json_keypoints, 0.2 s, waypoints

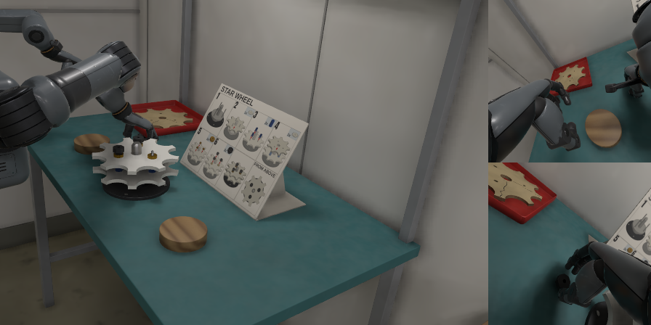R 582 145 902, 0 -1 -100, 96 -28 0, 40, tips 17 19 123, 26 75 125, 6 75 125, -13 40 67. L 465 341 1068, 4 -13 -99, -97 -25 -1, 21, tips 17 -21 107, 26 -72 109, 6 -44 75, -13 -41 66. Base. Camera -216 -1130 1539, 65 64 -41, 72 -68 9
{"right": {"points": [582.9, 146.2, 1022.2, 553.6, 153.1, 902.2, 611.1, 136.2, 902.2], "thumb": [16.6, 18.5, 123.2], "index": [26.1, 75.2, 125.0], "middle": [5.6, 74.7, 124.8], "ring": [-13.1, 39.9, 66.7]}, "left": {"points": [459.7, 356.6, 1186.9, 445.2, 335.4, 1067.9, 484.6, 345.8, 1068.3], "thumb": [17.1, -20.7, 107.2], "index": [26.3, -72.5, 108.7], "middle": [5.6, -43.6, 74.5], "ring": [-13.2, -40.6, 66.2]}, "base": [0.0, 0.0, 0.000]}

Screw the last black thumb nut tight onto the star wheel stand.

{"right": {"points": [582.9, 146.5, 1007.0, 553.7, 153.5, 887.0, 611.4, 136.3, 887.1], "thumb": [15.9, 18.0, 123.3], "index": [26.5, 75.7, 124.9], "middle": [5.6, 74.1, 124.8], "ring": [-13.3, 39.9, 66.0]}, "left": {"points": [459.5, 356.5, 1187.0, 444.6, 334.9, 1068.0, 485.2, 345.8, 1068.4], "thumb": [17.1, -20.0, 107.4], "index": [26.5, -73.0, 108.7], "middle": [5.6, -44.1, 74.2], "ring": [-13.4, -40.7, 65.6]}, "base": [0.1, 0.0, -0.001]}
